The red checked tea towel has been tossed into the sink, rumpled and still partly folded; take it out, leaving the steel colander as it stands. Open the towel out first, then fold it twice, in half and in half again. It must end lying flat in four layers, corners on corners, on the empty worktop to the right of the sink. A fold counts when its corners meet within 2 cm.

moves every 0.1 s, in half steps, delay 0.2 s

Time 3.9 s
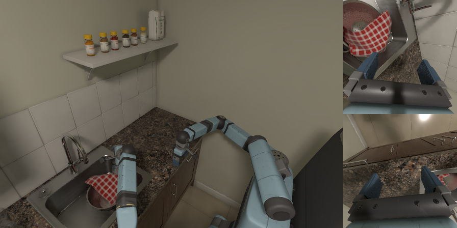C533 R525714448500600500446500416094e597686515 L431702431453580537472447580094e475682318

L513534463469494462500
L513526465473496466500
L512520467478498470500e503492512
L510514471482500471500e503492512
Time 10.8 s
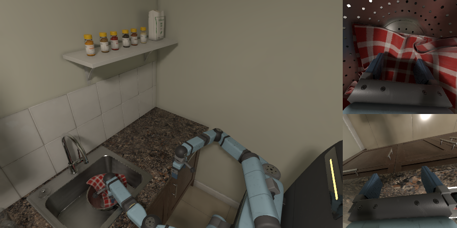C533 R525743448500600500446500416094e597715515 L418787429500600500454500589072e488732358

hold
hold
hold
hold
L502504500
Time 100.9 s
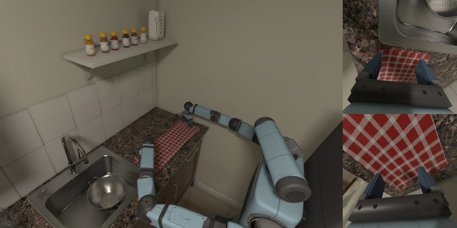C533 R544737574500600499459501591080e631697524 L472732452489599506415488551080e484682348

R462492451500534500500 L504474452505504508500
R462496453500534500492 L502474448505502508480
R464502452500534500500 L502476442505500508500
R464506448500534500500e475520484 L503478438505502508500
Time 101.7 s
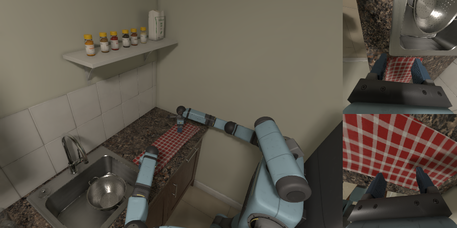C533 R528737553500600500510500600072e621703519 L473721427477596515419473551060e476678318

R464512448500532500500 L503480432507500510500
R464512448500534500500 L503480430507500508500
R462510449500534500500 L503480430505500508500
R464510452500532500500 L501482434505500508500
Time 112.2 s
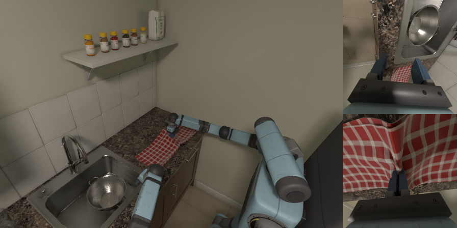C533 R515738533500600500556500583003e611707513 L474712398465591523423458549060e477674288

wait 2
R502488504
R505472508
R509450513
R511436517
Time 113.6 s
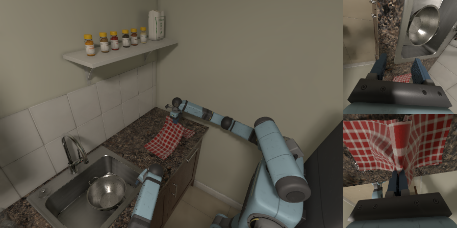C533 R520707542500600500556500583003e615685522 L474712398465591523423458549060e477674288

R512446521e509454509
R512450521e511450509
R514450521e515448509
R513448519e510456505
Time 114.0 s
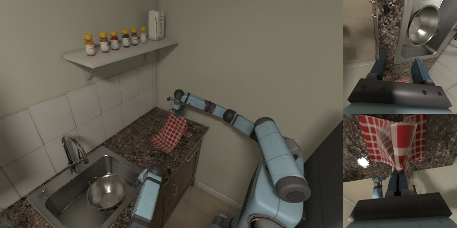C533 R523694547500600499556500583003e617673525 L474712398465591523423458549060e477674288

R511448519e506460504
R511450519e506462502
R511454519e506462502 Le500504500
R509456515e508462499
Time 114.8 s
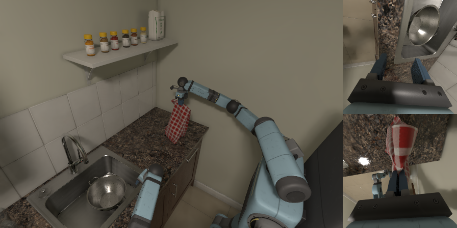C533 R528674554500600499556500583003e619656526 L474712398465591523423458549060e477675288

R502478502
R502486502
R500492502
hold
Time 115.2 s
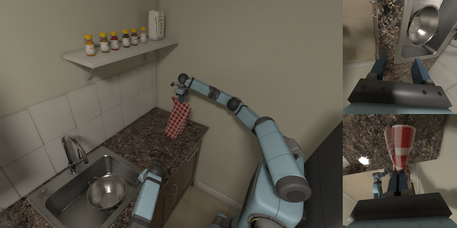C533 R528668555500600499556500583003e619653525 L474712398465591523423458549060e477674288

hold
hold
hold
hold
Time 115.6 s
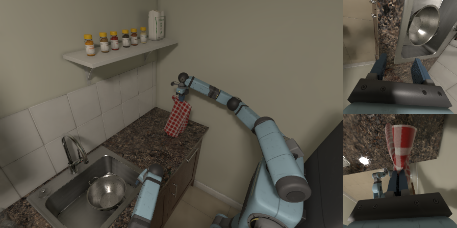C533 R528668555500600499556500583003e618653525 L474712398465591523423458549060e477674288

hold
hold
hold
hold
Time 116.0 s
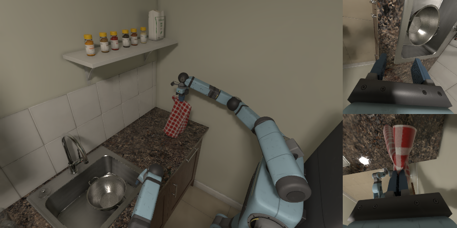C533 R528668555500600499556500583003e618653525 L474712398465591523423458549060e477674288

hold
hold
hold
hold
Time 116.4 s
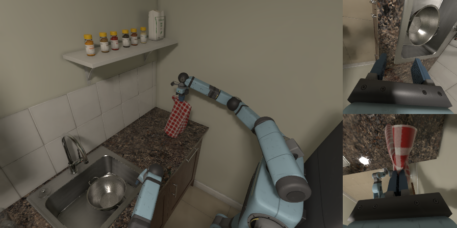C533 R528668555500600499556500583003e618653525 L474712398465591523423458549060e477674288

hold
hold
hold
hold
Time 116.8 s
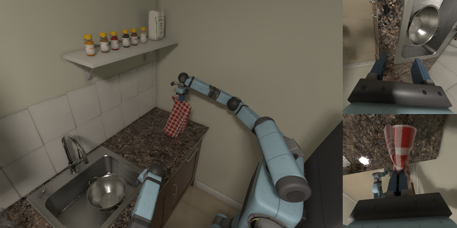C533 R528668555500600499556500583003e618653525 L474712398465591523423458549060e477674288

hold
hold
hold
hold
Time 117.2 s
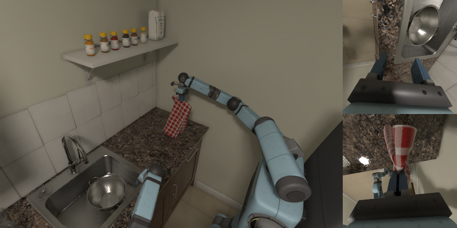C533 R528668555500600499556500583003e618653525 L474712398465591523423458549060e477674288

hold
hold
hold
hold
R500496500502498504500
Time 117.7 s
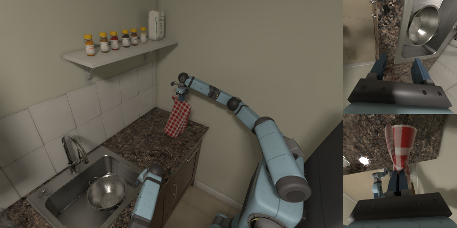C533 R528668555500600499556500583003e618653525 L474712398465591523423458549060e477674288

R500494500505498510500
R500492500509500513500
R500490500511500515500
R498488500511500517500
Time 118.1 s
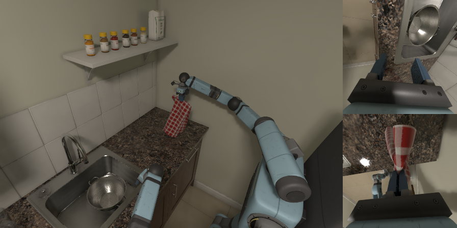C533 R528667555494600503555500584003e622653526 L474712398465591523423458549060e477674288

R498488502511500519500
R500488502511500519500
R500486502511500519500
R498486500511500519500
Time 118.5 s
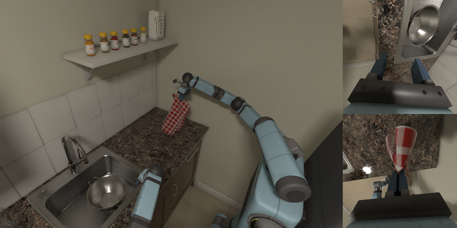C533 R528664555481597512555500584003e628655529 L474712398465591523423458549060e477674288

R498488500511500517500
R500492500509500513500
R500494500505500510500
R500496500502500506500
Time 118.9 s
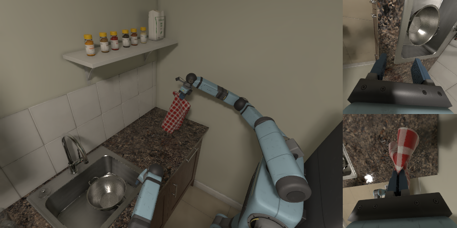C533 R528662555469593520555500584003e634656530 L474712398465591523423458549060e477674288

hold
R500500500
hold
hold
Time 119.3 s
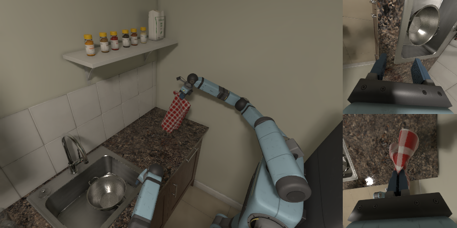C533 R528661555467592521555501584003e635656531 L474712398465591523423458549060e477674288

hold
hold
hold
R500500498500498500500 L500500502502500500510
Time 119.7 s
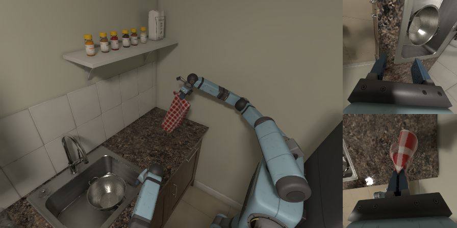C533 R528661555467592521555501584003e635656530 L474712398465591523423458549060e477674288

R495500492502492498500 L504496506506498496500
R489498485504482496500 L511490509509496491500
R480498473507470491500 L515482515517492487500
R473498464511460489500 L520478521523490482500
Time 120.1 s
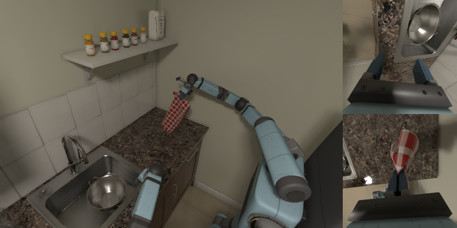C533 R527661554467592520549499587003e634656530 L475711399467591526421459546070e477675288

R471498460511456489500 L522476524527488480500
R471498460511454489500 L522474524527488480500
R471500460511454489500 L524472524527490480500
R471498460509454487500 L524472526527490480500
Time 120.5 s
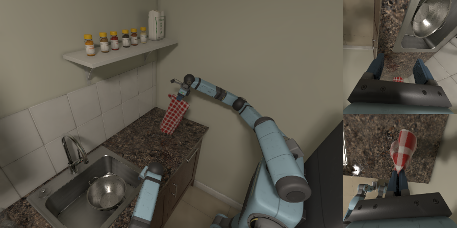C533 R520661545469593517518488598003e628655529 L480705404477589540412463531070e478677287

R471498460509454487500 L522472526526488478500
R471498460511454489500 L522472524528488478500e504512494
R471498460511454489500 L524472524529490480500e504512494
R471498460511454489500 L524472524527490480500e502512498
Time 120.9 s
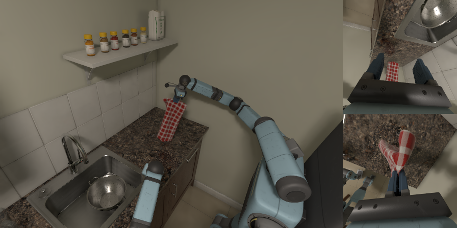C533 R514661537472595514482480596003e620653526 L485699409487582556405474517070e478680286

R471500462511454489500 L522472524527490480500
R471500462511454487500 L520472527527488480500
R471498460511456487500 L522470524527488480500
R473498460509456489500 L522470524527490480500
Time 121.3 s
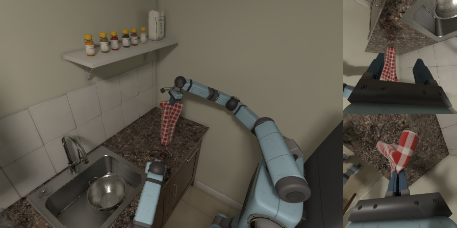C533 R507661528476596513447476582003e613651522 L489693415493570571401486504070e479684286

R473498460509454489500 L518472529527488486500
R471498460509452491500 L516474533525484492500
R471500460507454491500 L513474539522482498500
R473502458505454492500 L511474543520480505500
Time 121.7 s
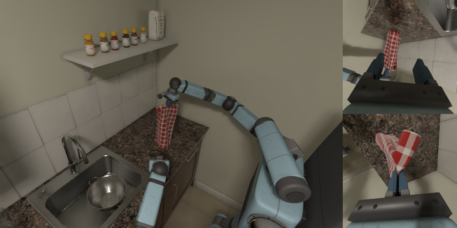C533 R501661519480597512421476556003e605649518 L494687421492556583400498492070e479689289

R473502458504452494500 L509474545519478509500
R473502460504452494500 L509474543519476509500
R473502458505452492500 L509474543519476509500
R473500458505452492500 L509474543521478509500
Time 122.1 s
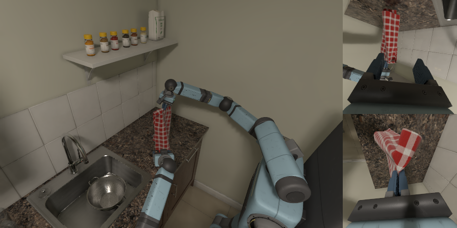C533 R495661510481598509405480523003e598648514 L496681431476542587403496476070e479694300

R471500456506454494500 L509474543521478509500
R473500458506454494500 L511474543519478509500e511522569
R473502458506452494500 L511472543519478509500e513520569
R473502458505452492500 L511472541521478509500e517522571
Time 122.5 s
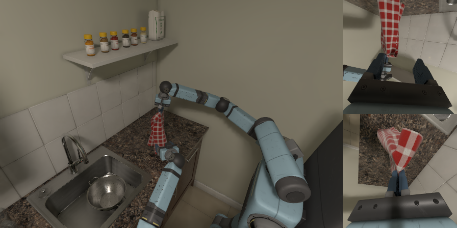C533 R489661501485599507402486487003e591647508 L498675441459528587409495459070e481700315

R473502458505452492500 L511474541521478509500e519522571
R471500458504452494500 L509474541519476509500
R473500460504454494500 L511474541519478509500
R475500462506456494500 L511476539519480507500
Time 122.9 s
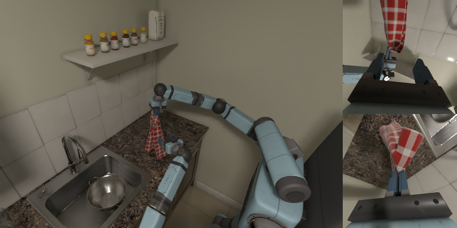C533 R482662491488599505413492451003e583645501 L500669450443512581418497443070e485705331

R480500469506464494500 L508482529514484505500
R486500477504476496500 L507488520510488505500
L505492510
R500500498500496500500
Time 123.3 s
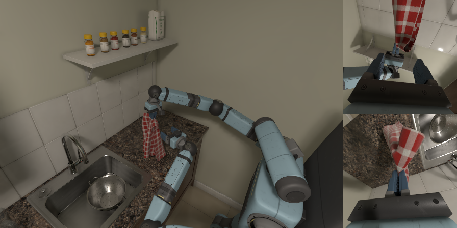C533 R478662485491599506429498430003e577644494 L502665457433500574426500433070e490707343

hold
hold
hold
hold
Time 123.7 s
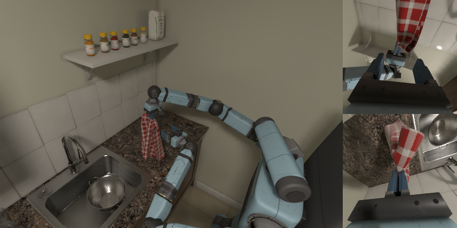C533 R478662484491599506430498428003e577644494 L502664457433500574426500433070e490707343

L500500500
hold
hold
hold
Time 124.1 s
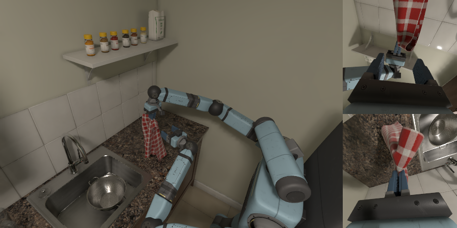C533 R478662484491599506430498428003e577644494 L502664457433500574426500433070e490707343

hold
hold
hold
hold
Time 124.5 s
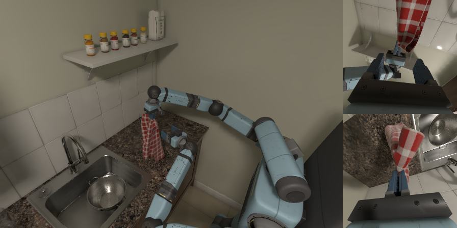C533 R478662484491599506430498428003e577644494 L502664457433500574426500433070e490707343

hold
hold
hold
hold
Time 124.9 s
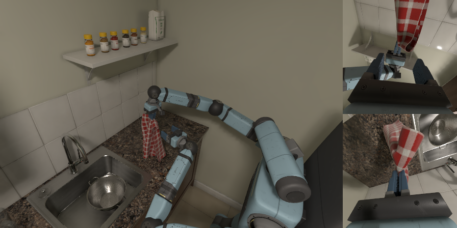C533 R478662484491599506430498428003e577644494 L502665457433500574426500433070e490707343

hold
hold
hold
hold
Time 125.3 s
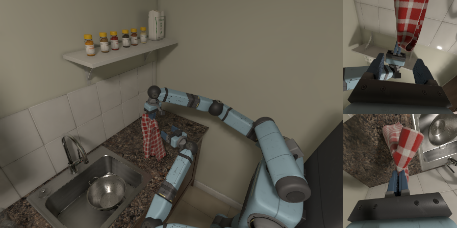C533 R478662484491599506430498428003e577644494 L502664457433500574426500433070e490707343

hold
hold
hold
hold
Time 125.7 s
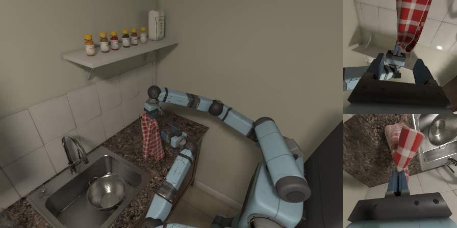C533 R478662484491599506430498428003e577644494 L502664457433500574426500433070e490707343

hold
hold
hold
hold
